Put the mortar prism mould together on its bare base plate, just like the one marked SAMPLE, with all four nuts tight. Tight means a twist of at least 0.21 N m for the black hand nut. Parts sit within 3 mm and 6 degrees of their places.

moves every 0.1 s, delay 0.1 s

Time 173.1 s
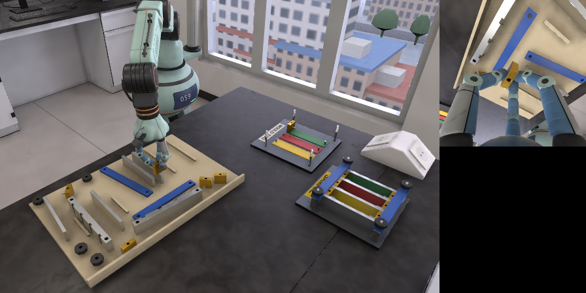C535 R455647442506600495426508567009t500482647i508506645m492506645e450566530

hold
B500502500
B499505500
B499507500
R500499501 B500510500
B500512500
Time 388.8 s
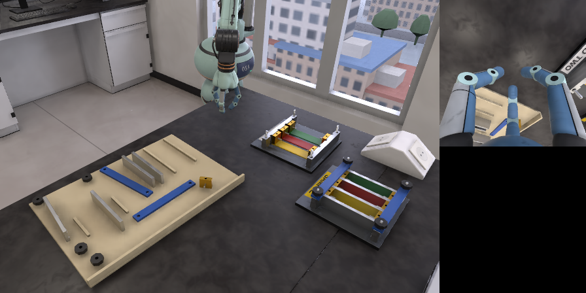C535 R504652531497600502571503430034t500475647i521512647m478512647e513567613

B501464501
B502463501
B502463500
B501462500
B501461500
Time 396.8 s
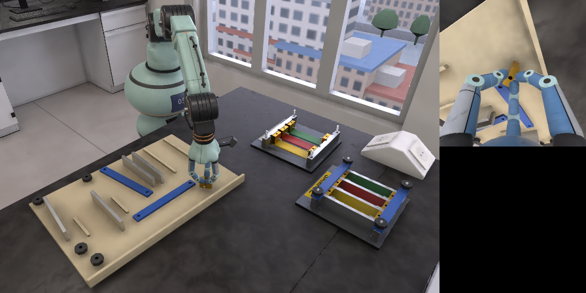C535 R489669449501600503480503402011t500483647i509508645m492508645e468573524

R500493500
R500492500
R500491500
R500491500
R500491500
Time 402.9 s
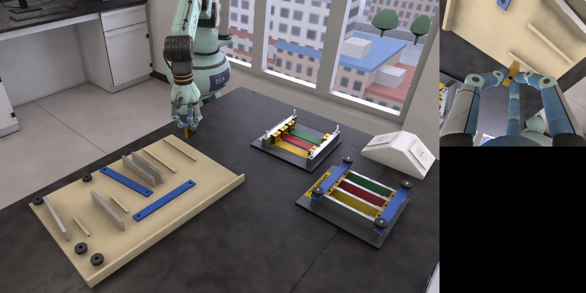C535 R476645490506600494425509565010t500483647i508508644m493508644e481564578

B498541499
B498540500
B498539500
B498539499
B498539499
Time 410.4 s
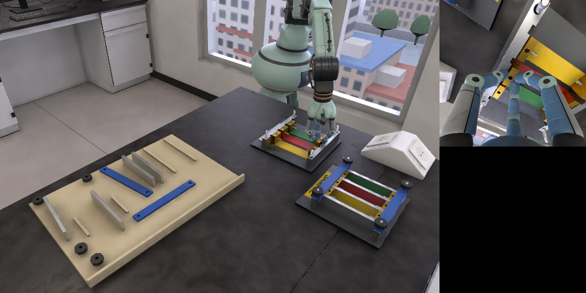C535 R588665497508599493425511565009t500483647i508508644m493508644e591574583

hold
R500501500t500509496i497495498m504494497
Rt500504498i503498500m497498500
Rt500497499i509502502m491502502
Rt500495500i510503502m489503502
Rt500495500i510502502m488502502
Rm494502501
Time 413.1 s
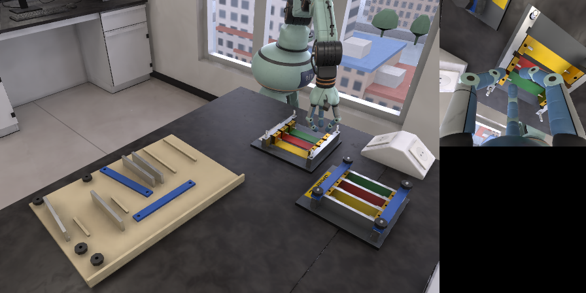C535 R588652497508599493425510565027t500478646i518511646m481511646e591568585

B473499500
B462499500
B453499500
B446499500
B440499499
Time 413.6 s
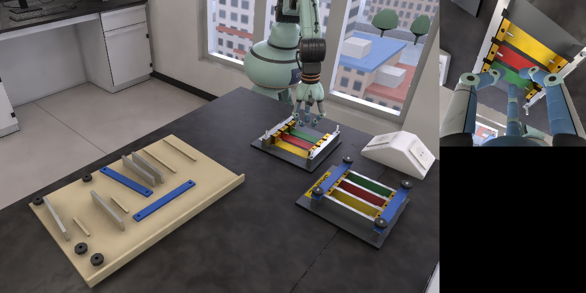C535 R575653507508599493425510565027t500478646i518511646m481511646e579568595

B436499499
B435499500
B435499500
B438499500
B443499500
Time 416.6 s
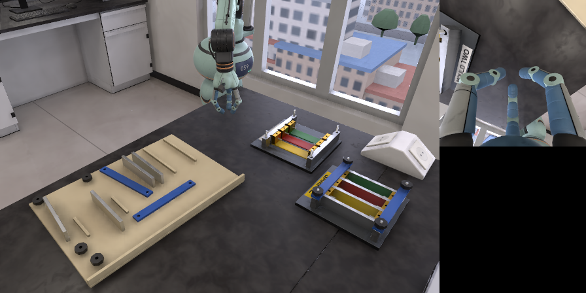C535 R507652527508599493425510565027t500478646i518511646m481511646e510568614

B502467501
B502466500
B502465500
B501464500
B501463501
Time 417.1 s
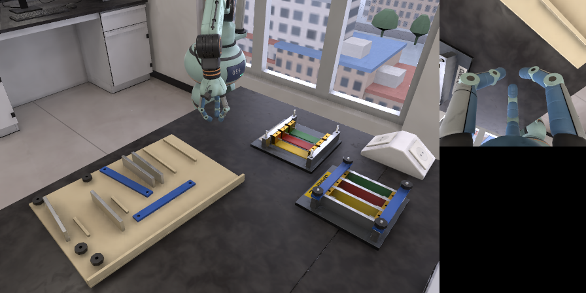C535 R496652512508599493424510565027t500478646i518511646m481511646e499568600

B501462501
B502462501
B502462500
B502461500
B502461501
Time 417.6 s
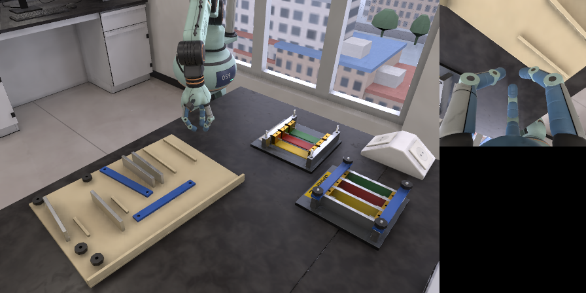C535 R482652496508599493424510564027t500478646i518511646m481511646e486568584

B502460501
B501460501
B501460500
B502459500
B502460501
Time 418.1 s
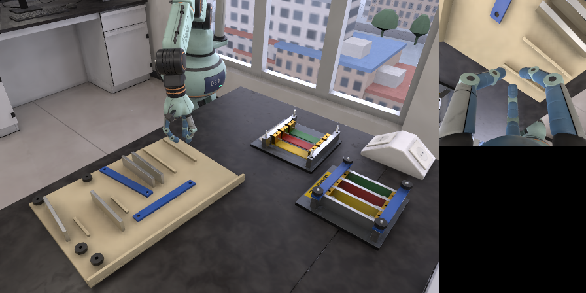C535 R469652480508599493424510564027t500478646i518511646m481511646e472568567

B502459501
B502460501
B501460500
B501461500
B502462501
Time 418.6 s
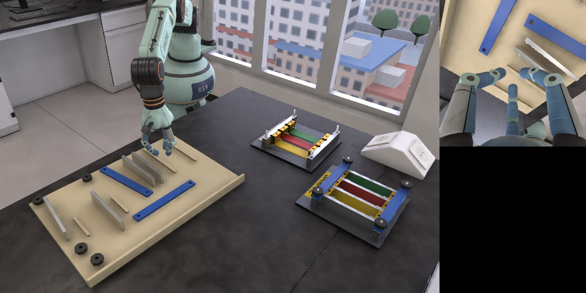C535 R455652462508599493424510564027t500478646i518511646m481511646e458568550

B502462501
B502463501
B501463500
B501464500
B501465501
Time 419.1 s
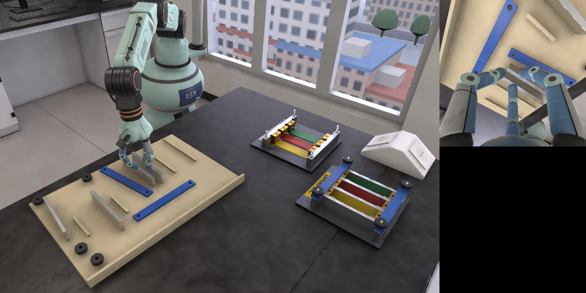C535 R442652446508599493424510564027t500478646i518511646m481511646e444568534

B502466501
B502467500
B501468500
B501470501
B501471501
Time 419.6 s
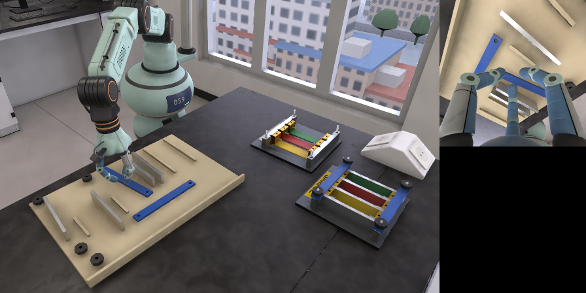C535 R430652432508599493424510564027t500478646i518511646m481511646e433568520

B501472500
B501473500
B501475500
B501477501
B501479501
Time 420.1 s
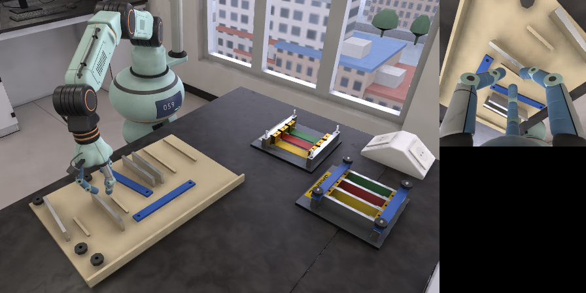C535 R421652420508599493424510564027t500478646i518511646m481511646e423568508

B501480500
B501481500
B501483500
B501485500
B500487500
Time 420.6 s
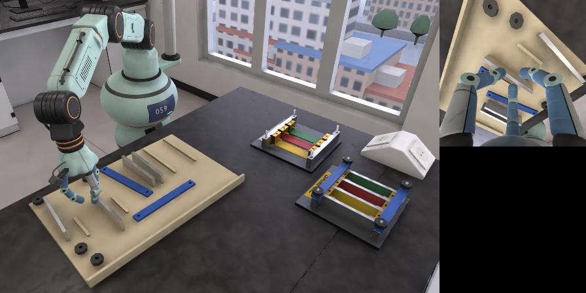C535 R414652412508599493424510564027t500478646i518511646m481511646e417568500

B500489500
B500491500
B501492500
B501494501
hold
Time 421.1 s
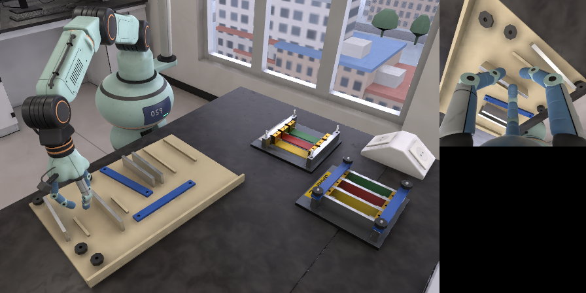C535 R411652408508599493424510564027t500478646i518511646m481511646e413568495

B500499500
hold
hold
hold
R496497501500493500500
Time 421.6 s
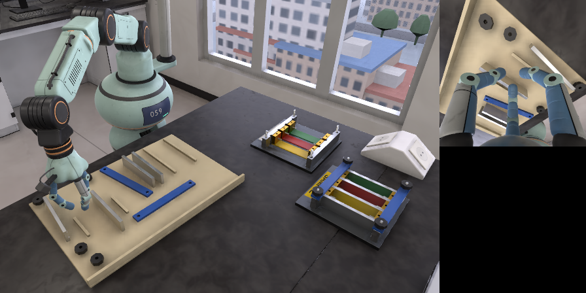C535 R410652407508599493423510564027t500478646i518511646m481511646e412568495

R490493502501484501500
R484493504501475502500
R479496505501467502500
R475496506501461503500
R474499507501458504500
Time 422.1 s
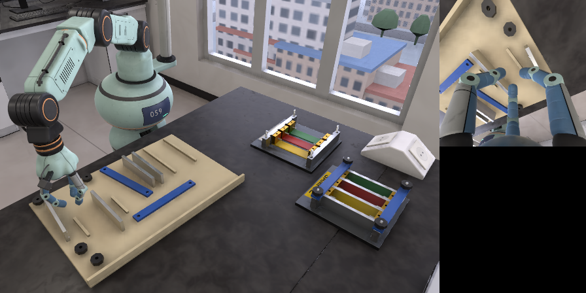C535 R404650408508600497406508532027t500478646i518511646m481511646e409569494

R474504507501456504500
R474511507500457503500
R475521506499460503500
R478528505499466503500
R487528504499478502500
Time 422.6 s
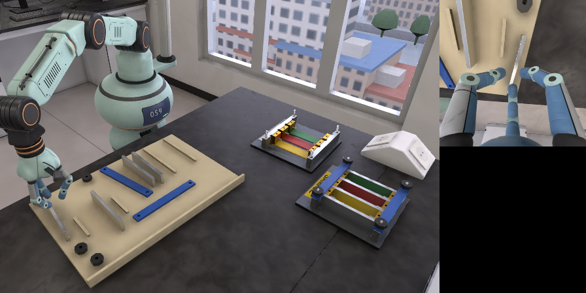C535 R390654412502600501411502455027t500478646i518511646m481511646e404571494

R495522502500489501500
R498512501
hold
R500500500
hold
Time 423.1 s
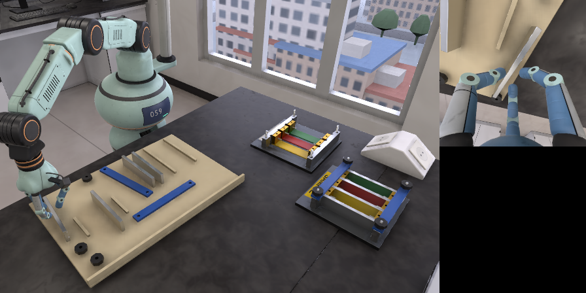C535 R386664413500600501422501437027t500478646i518511646m481511646e402574493

R501501500
R500504499
R500508499
R500511500
R501512501
R500509500499500500500
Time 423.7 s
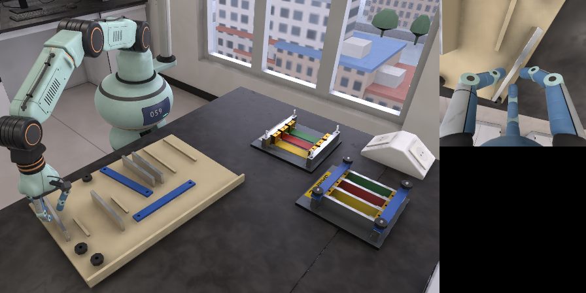C535 R386667413500600501422501437027t500478646i518511646m481511646e402576493

R500506500
R500504500
R500503500
R500502500
hold
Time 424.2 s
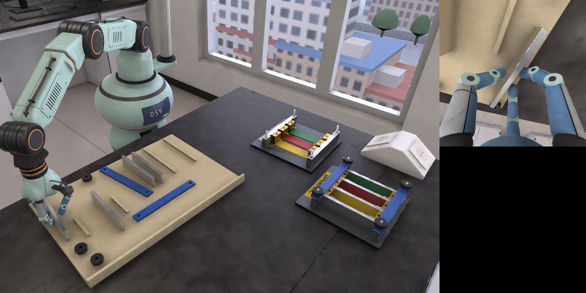C535 R386670413500600500422500437027t500478646i518511646m481511646e402577493

Rt500504500i496498500m504498500
hold
Rt500504500i496498500m504497500
Rt500504500i496498500m504497500
Rt500504500i496498500m504497500
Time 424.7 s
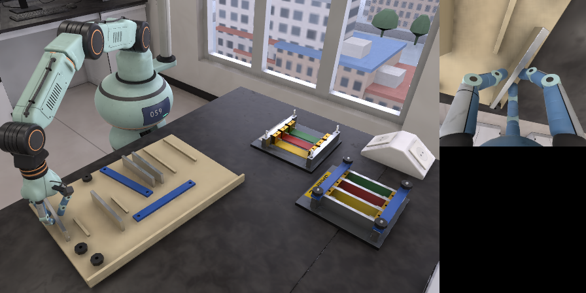C535 R386670413500600500422500437020t500482646i515509646m485509646e402577493

Rt500504500i496497500m504497500
Rt500499500i498498500m505497500
Rt500499500i501500500m505497500
Rm506496499
Rm506496499
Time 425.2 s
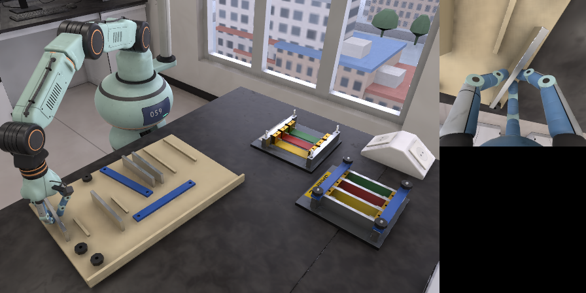C535 R386670413500600500422500437014t500483647i512508647m489507648e402577493

Rt500501500i499499500
Rt500510496i488493494m512492492
Rt500519490i478487485m521486483
Rt500524486i474484479m526482476
Rm523483479
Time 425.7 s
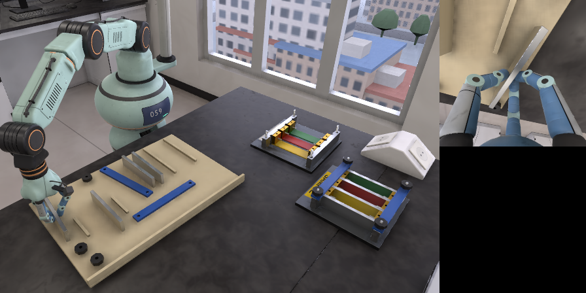C535 R386670413500600500422500437005t500484647i508505645m496505646e402577493

Rt500523486m523483479
hold
hold
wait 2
R500498500
hold
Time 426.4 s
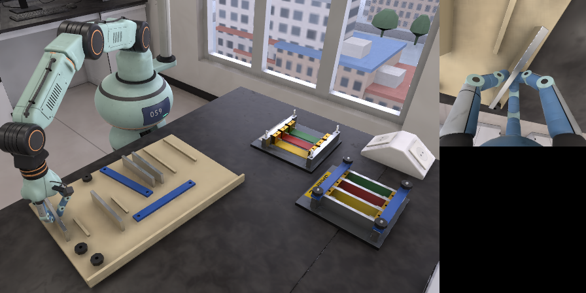C535 R386671413500600500422500437004t500485646i507505644m496505645e402577493

hold
R500497500
R500495500
R500493500
R500492500
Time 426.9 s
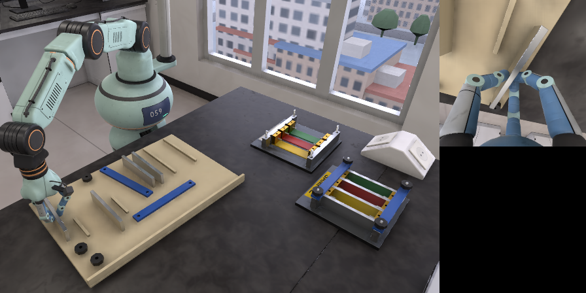C535 R386670413500600500422500437004t500485646i507505644m496505645e402577493

R500490500
R500488500m522482480
R500488501
R500490501
R500493500
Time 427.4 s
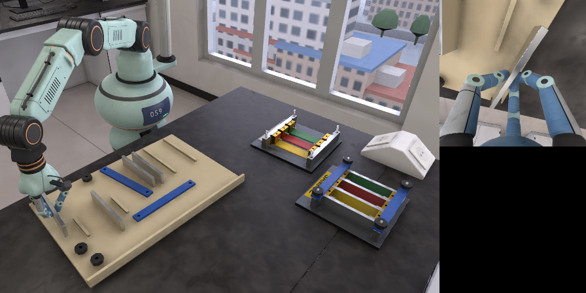C535 R386665413500600500422500437004t500485646i507505644m496505645e402574493

R500496500
hold
hold
R500491500
R501483501
R505475503
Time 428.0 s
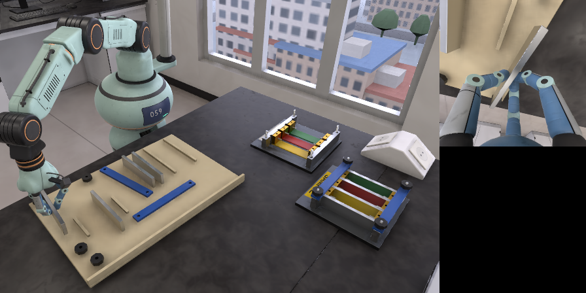C535 R386663413500600500422500437004t500485646i507505644m496505645e402573494

R511471505
R522472510501499500500
R533476515
R540482518500499499500t500524486m521482481
R543488519500499499500
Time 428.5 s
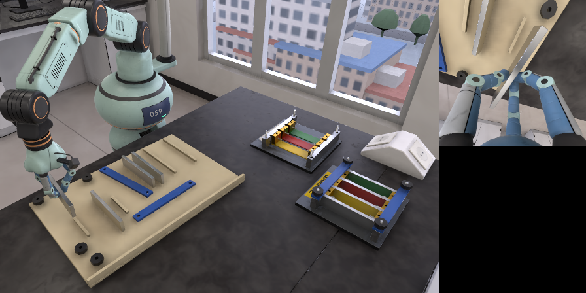C535 R395650417500600501423500436004t500485646i507505644m496505645e408560498

R543493520501499500500
R543496520501499500500
R543497520501499499500
R544497520500499499500
R544498520500499500500
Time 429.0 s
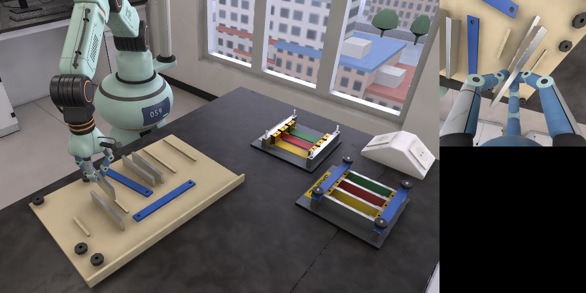C535 R419647428500600501424501435004t500485646i507505644m496505645e420547506

R544498520501498500500
R543498519
R542498519500499499500
R543498520500499499500m520481481
R543498520501499499500
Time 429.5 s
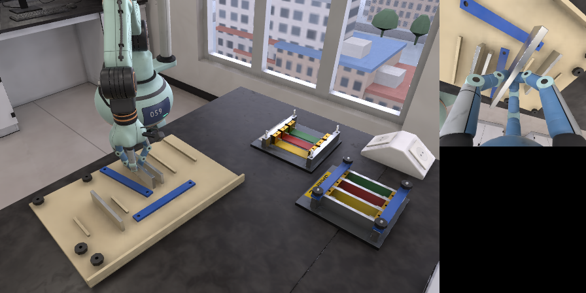C535 R443647439500600501426501433004t500485646i507505644m496505645e431541512

R544499520501499499500
R543498519
R543498519500499500500
R543498520
R543498520501498499500
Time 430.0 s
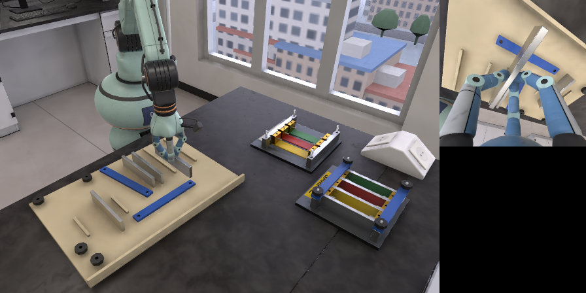C535 R467647449500600501427501432004t500485646i507505644m496505645e442539518

R543498520
R543499519
R543498519500499499500
R544498520
R544498520500499499500
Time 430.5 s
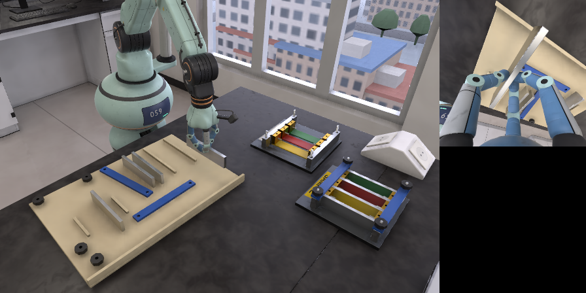C535 R490647460501600502428502430004t500485646i507505644m496505645e453539523

R542499519501498500500
R543498519
R543498520500499499500
R543498520500499499500t501524485m519481482
R543498520
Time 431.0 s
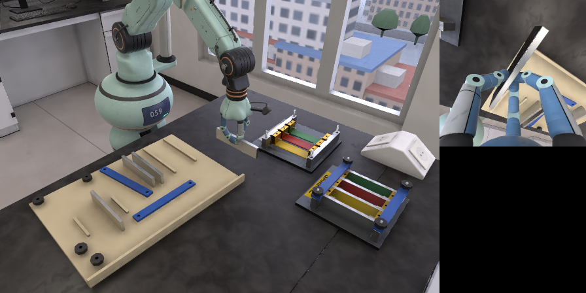C535 R515647470501600502430502428004t500485646i507505644m496505645e465543527

R543499519500499499500
R543499519
R543499520501499499500
R543498520501498499500
R543499519t500523487m525483478
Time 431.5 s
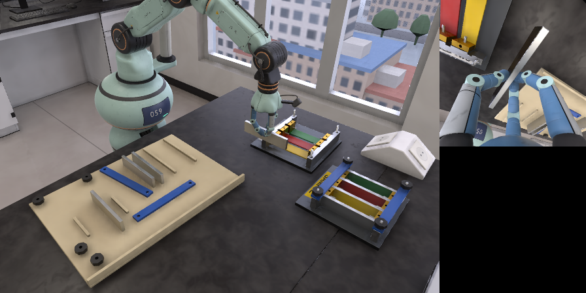C535 R538647481501600502431503427004t500485646i506505644m496505646e477551531

R542501519
R539505518500499499500
R528513513m524483478
R516520507
R507520503
